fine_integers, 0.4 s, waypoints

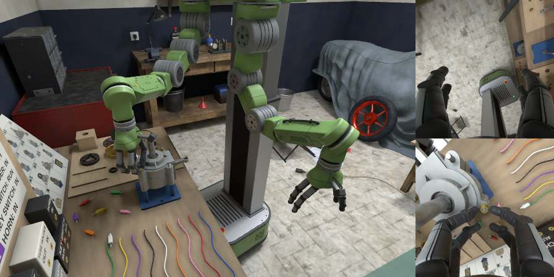R 557 188 162, -1 0 -100, 69 72 -1, 19, tips 18 -18 147, 18 17 146, -18 16 147, -18 -16 147. L 114 573 70, 0 0 -100, 85 -53 0, 126, tips 18 74 147, 18 -74 147, -18 -74 147, -18 74 147. Base. Camera 693 832 645, -47 -71 -52, -83 55 -1
55671,18842,16219,-11719,-29070,48,1862,1817,-1803,14661,1842,1658,14635,-1842,1606,14673,-1842,-1575,14657,11392,57280,7013,-27423,-15300,-61,12610,1842,7399,14658,1842,-7407,14654,-1842,-7407,14654,-1842,7407,14654,0,0,0

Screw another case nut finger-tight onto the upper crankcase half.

56214,20314,16197,1426,-31336,-50,1690,1812,-1602,14641,1842,1651,14645,-1842,1631,14730,-1842,-1604,14715,11426,57277,7003,-27431,-15304,-45,12610,1842,7402,14657,1842,-7410,14652,-1842,-7410,14652,-1842,7410,14652,-1,-6,-1
